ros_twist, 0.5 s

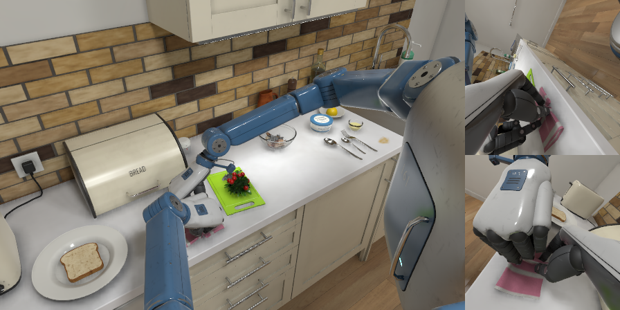R 669 -329 932, -8 11 -99, 78 62 1, 0, tips 23 54 177, 24 75 178, 9 64 89, -15 61 79, -31 59 72. L 624 -282 932, 29 -36 -89, 77 64 -1, 0, tips 21 -60 177, 22 -81 180, 9 -64 89, -15 -61 80, -31 -60 72. Camera 370 439 1765, 16 -80 -58, -98 -19 -2

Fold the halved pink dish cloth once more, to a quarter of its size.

right_twist: {linear: {x: 0.010, y: 0.009, z: 0.094}, angular: {x: 0.01, y: -0.02, z: 0.00}}
right_gripper: {position: 0.000}
right_thumb: {thumb_x: 0.000, thumb_y: 0.000, thumb_z: 0.000}
right_index: {index_x: 0.000, index_y: 0.000, index_z: 0.000}
right_middle: {middle_x: 0.000, middle_y: 0.000, middle_z: 0.000}
right_ring: {ring_x: 0.000, ring_y: 0.000, ring_z: 0.000}
right_little: {little_x: 0.000, little_y: 0.000, little_z: 0.000}
left_twist: {linear: {x: 0.010, y: 0.008, z: 0.093}, angular: {x: 0.02, y: -0.02, z: 0.00}}
left_gripper: {position: 0.000}
left_thumb: {thumb_x: -0.005, thumb_y: 0.033, thumb_z: 0.021}
left_index: {index_x: -0.007, index_y: -0.032, index_z: 0.022}
left_middle: {middle_x: 0.000, middle_y: -0.002, middle_z: -0.007}
left_ring: {ring_x: 0.001, ring_y: -0.001, ring_z: -0.004}
left_little: {little_x: -0.001, little_y: 0.000, little_z: -0.002}
